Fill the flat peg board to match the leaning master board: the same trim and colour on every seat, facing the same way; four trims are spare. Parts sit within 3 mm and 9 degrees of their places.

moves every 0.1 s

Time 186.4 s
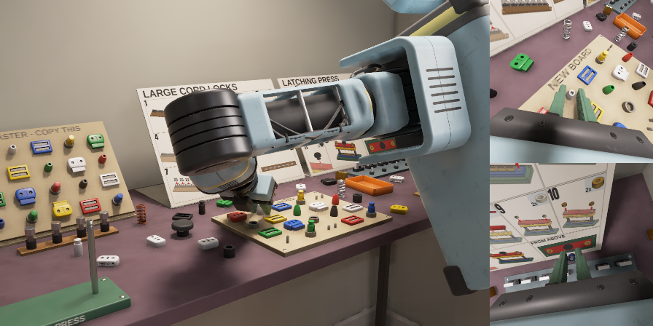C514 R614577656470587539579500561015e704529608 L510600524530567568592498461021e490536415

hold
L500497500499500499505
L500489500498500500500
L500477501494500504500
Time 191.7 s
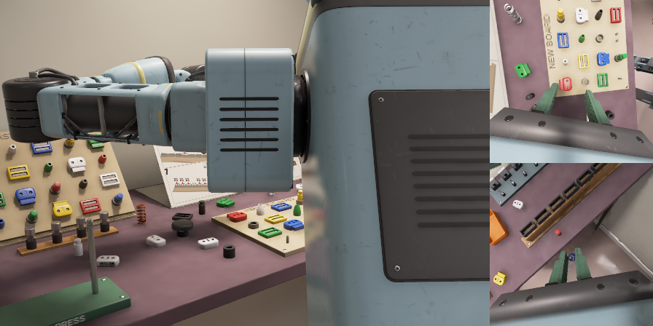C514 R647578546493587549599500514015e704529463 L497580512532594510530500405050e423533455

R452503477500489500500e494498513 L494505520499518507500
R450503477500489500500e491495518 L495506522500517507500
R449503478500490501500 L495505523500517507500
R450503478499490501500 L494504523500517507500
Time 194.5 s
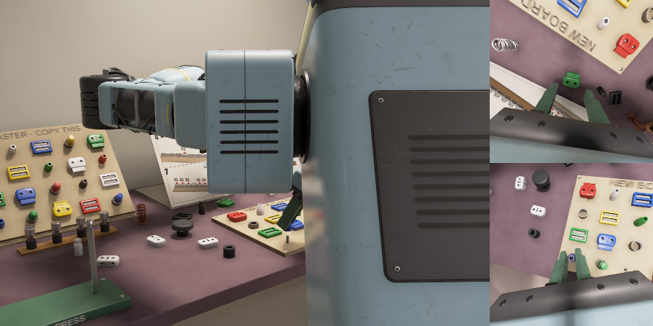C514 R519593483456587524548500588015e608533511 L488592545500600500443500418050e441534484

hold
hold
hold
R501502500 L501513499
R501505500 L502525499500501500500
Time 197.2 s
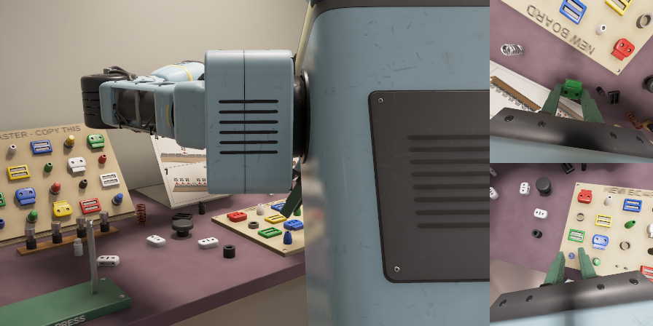C514 R521587484456587524547500588026e612529511 L490589545500600500443500418037e442533485

R505495505 L508494501
hold
R499500500 L499500500
hold
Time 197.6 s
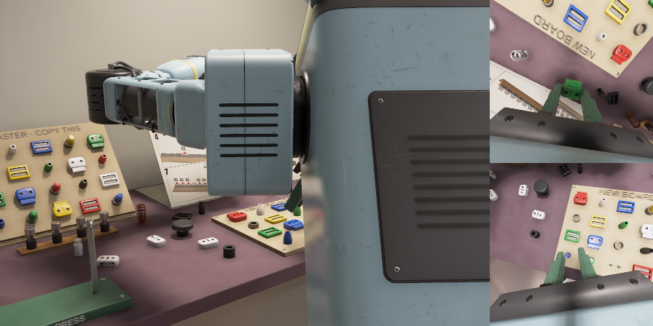C514 R523584486456587524547500588026e614528512 L493586545500600500443500418037e443532486

R505500503499501499505 L505500501500501500500
R513501509499502498500 L513500502500503500500
R523502516498503497500 L525499502500505500500
R533501522497504496497 L535499503500507500500
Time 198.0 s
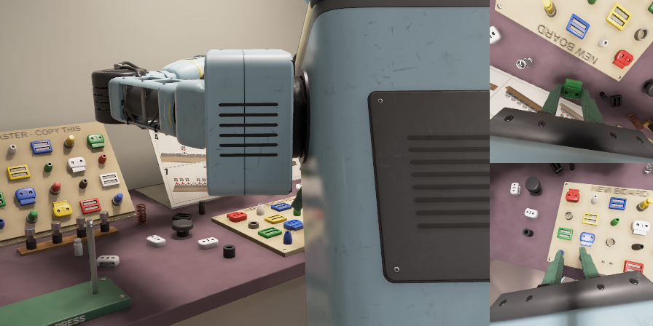C514 R529585490459588523550500587031e620528512 L499586546500600500439500421037e446532489

R539500526497504495500e540493500 L544499503500508500500
R542499528497505495500e544492498 L549499503500508500500
R544499529497505495500e545494495 L550499504500507500500e536497522
R545499531497504495500e546495492 L550499505500508499500e537497520
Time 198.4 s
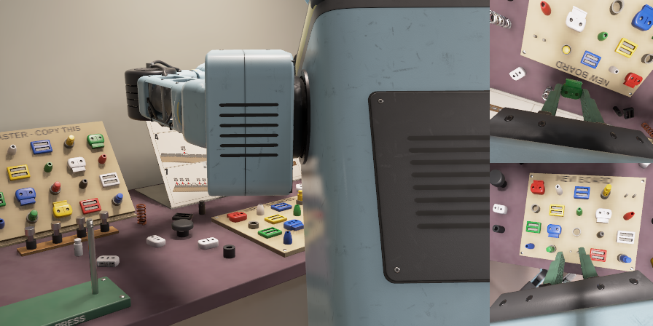C514 R547585502467592522556500583028e639526512 L519585548500600499430499428037e460532499

R545500531497504495500e545497490 L549499506501508499500
R544503529497505495500e539499489 L548504505500508500500
R544502530497505495500e537498487 L541508503500507500500
R545500531497505495500e536497485 L530515501500505500500
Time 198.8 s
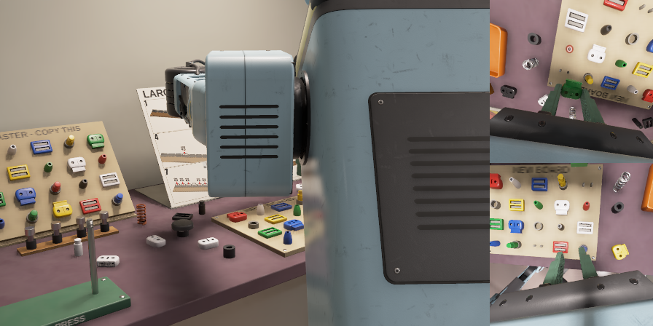C514 R567585516475595519561500579028e657525507 L540587550500600499422500437037e477532506

R545499530496505496500 L518517500501504499500
R545501530496505496500 L508516500
R545501530496505495500 L502512500500500500500
R544499530497504495500 L500506500
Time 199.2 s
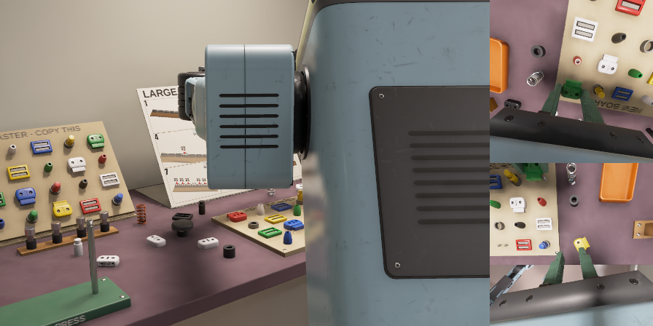C514 R586585529483597515567501574028e670525500 L545593550500600500420500440037e481535507

R543499530497504495500
R544500531496505496500e513499491
R546501531496505496500e511498492 L500500500
R546500531496505496500e508500494
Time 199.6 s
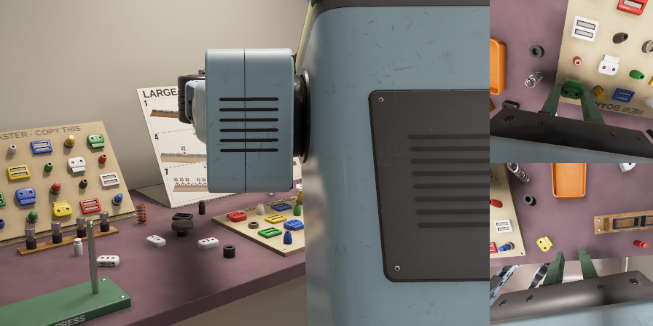C514 R606585543490599510572500570028e677525496 L545594550500600500420500440037e481536507

R545500530496505496500e505500496
R545502529496505496500e502499498
R544503528496504496500
R543504528496504496500
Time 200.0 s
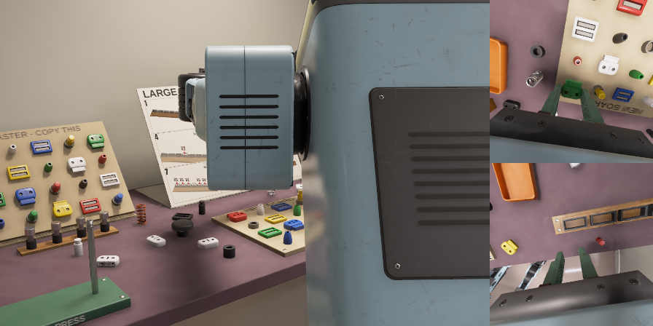C514 R626585556496600504576501565028e678525495 L545594550500600500420500440037e481535507

R536508524497504496500
R526512517498503497500
R515513510499502498500
R506509505
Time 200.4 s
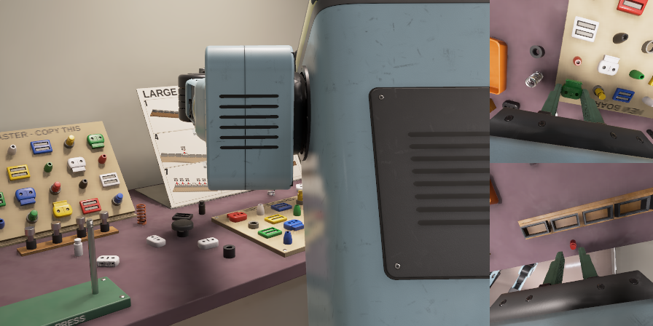C514 R638590564500600500579501561028e676528497 L545594550500600500420500440037e481536507

R501505501
hold
hold
hold
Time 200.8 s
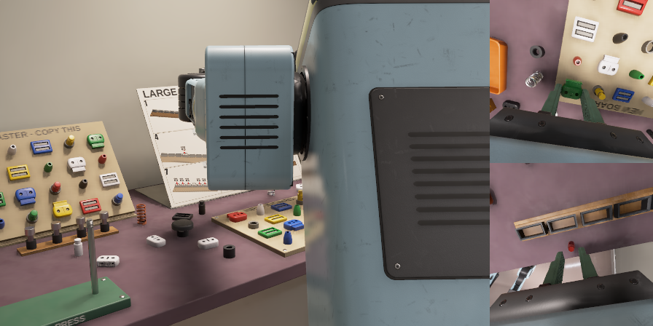C514 R638591565500600500579500561028e675528497 L545594550500600500420500440037e481536507

R500510500 L499506500
R500519500 L499512500
R500520500 L500512499
R500516500 L501507499
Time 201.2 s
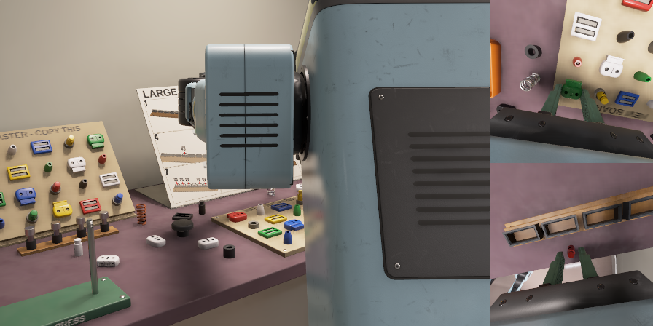C514 R638598565500600500579500561028e675531497 L545598550500600500420500440037e481538507

R500510499 L501506499
R500505499 L500506499
R500502500 L500507499
L500506499
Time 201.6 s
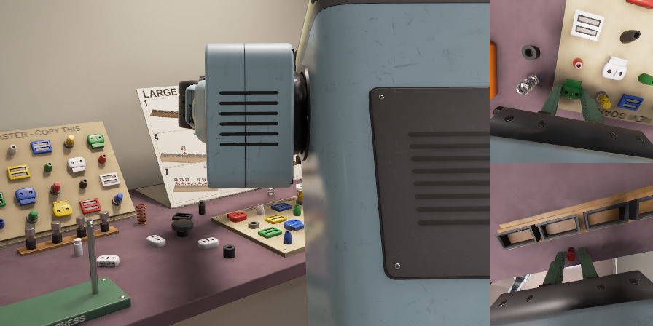C514 R638601564500600500579500561028e675533497 L545601550501600500420501439037e481539507

hold
hold
R500500500500500500480 L500501499500500500514
L500501499500500500510
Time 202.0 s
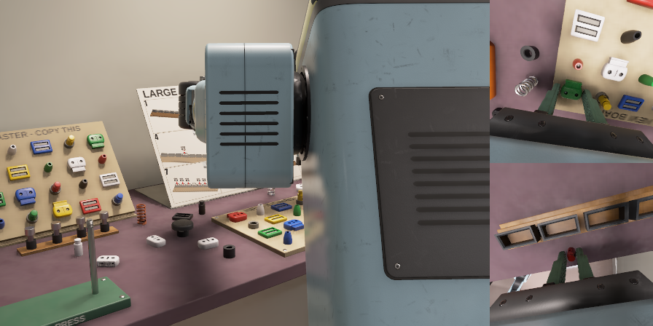C514 R638601564500600500579500561014e675533497 L545601549500600500420500440050e481539507

hold
hold
R500498500 L500498501
R500490500500500500494e500492501 L501491501
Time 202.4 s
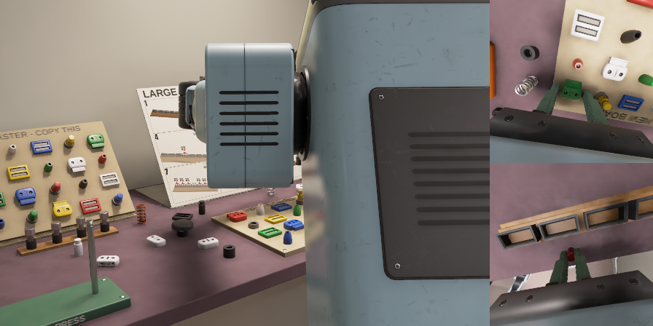C514 R638600564500600500579500561014e675533497 L545600550500600500420500439047e481539506

R500480500 L501483500
R500469500 L499475499
R501462501 L495469498
R501468500 L489474496
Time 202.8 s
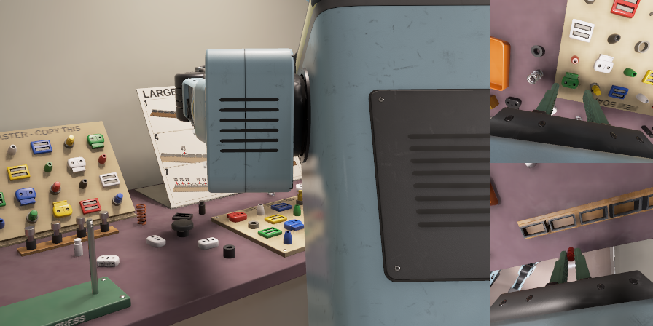C514 R639586565500600501579500561014e676527497 L544589549500600500420501440047e479535507

R500478500 L485482496
R500490500 L490491497
Le497495499
L500500500
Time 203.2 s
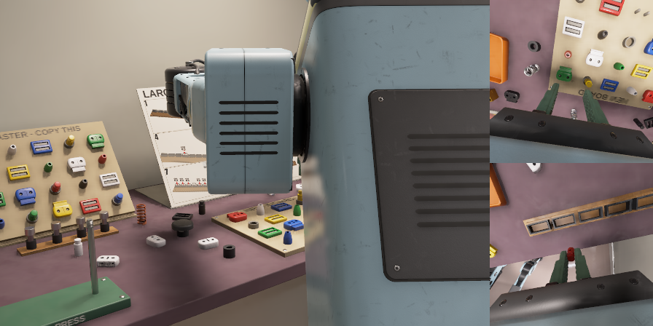C514 R639582565500600500579500561014e676525497 L540586548500600500420501440047e475532505

hold
R498500499 L498500500499500500481
R491500495500501500500 L491500498499497500500
R482500490e498496502 L481501495500494500500
